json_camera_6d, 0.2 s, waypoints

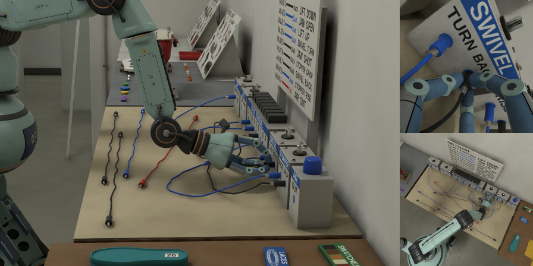R 156 75 1602, 95 31 11, 18 -23 -96, 8, tips 0 -13 146, 10 6 145, -10 6 145. Base. Camera 1344, 2 -96 -28
{"arm": {"position": [0.156, 0.075, 1.602], "rotation": [0.270, -0.923, 0.272, 0.184, -0.228, -0.956], "gripper": 0.008, "thumb": [0.000, -0.013, 0.146], "index": [0.010, 0.006, 0.145], "middle": [-0.010, 0.006, 0.145]}, "base": [0.000, 0.000, 0.000]}

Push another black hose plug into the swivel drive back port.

{"arm": {"position": [0.147, 0.073, 1.599], "rotation": [0.273, -0.923, 0.272, 0.184, -0.227, -0.956], "gripper": 0.017, "thumb": [0.000, -0.019, 0.147], "index": [0.016, 0.010, 0.146], "middle": [-0.017, 0.009, 0.146]}, "base": [0.000, 0.000, 0.000]}
